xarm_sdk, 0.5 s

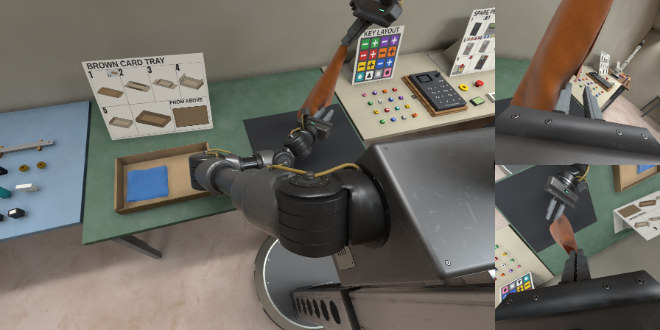R 542 -14 1216, 13 28 -95, 8 95 29, 2. L 501 -27 964, 66 -74 -7, -71 -66 26, 22. Base. Camera -16 389 1606, 47 -12 -88, -18 -98 4
right.set_servo_cartesian([541.8, -14.2, 1215.5, 163.1, 6.0, 173.2])
right.set_gripper_position(13)
left.set_servo_cartesian([500.5, -26.9, 963.9, 105.1, -74.5, 27.2])
left.set_gripper_position(172)
base.move(0.0, 0.0, 0.0)

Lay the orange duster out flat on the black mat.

right.set_servo_cartesian([541.8, -14.1, 1215.6, 163.1, 6.0, 173.1])
right.set_gripper_position(0)
left.set_servo_cartesian([507.7, -23.9, 986.4, 105.2, -74.5, 27.1])
base.move(0.1, 0.0, 0.0)
